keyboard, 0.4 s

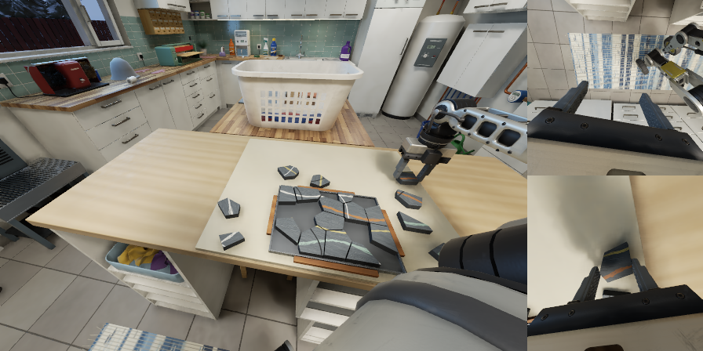R 472 369 438, 0 100 0, 97 0 -26, 56. L -420 297 -35, 0 100 1, 93 0 -36, 92. Base. Head -29 40. Camera 412, 0 64 77, 100 0 0

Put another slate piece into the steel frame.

R> a45 r19 s14 q21 x11
